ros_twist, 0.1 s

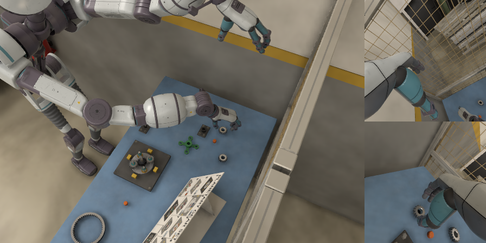R 923 245 52, -1 1 -100, 83 56 0, 55, tips 21 20 153, 33 95 155, 9 95 155. L 952 189 669, 7 17 -98, -98 -15 -10, 119, tips 21 14 152, 30 -130 154, 6 -130 154. Camera 1253 -597 1458, -31 45 -84, 83 56 -1

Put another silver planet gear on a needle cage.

right_twist: {linear: {x: -0.010, y: -0.001, z: -0.064}, angular: {x: 0.00, y: 0.00, z: 0.15}}
right_gripper: {position: 0.055}
right_thumb: {thumb_x: 0.000, thumb_y: 0.000, thumb_z: 0.000}
right_index: {index_x: 0.000, index_y: 0.000, index_z: 0.000}
right_middle: {middle_x: 0.000, middle_y: 0.000, middle_z: 0.000}
left_twist: {linear: {x: 0.000, y: -0.001, z: 0.000}, angular: {x: 0.00, y: 0.00, z: 0.00}}
left_gripper: {position: 0.119}
left_thumb: {thumb_x: 0.000, thumb_y: 0.000, thumb_z: 0.000}
left_index: {index_x: 0.000, index_y: 0.000, index_z: 0.000}
left_middle: {middle_x: 0.000, middle_y: 0.000, middle_z: 0.000}
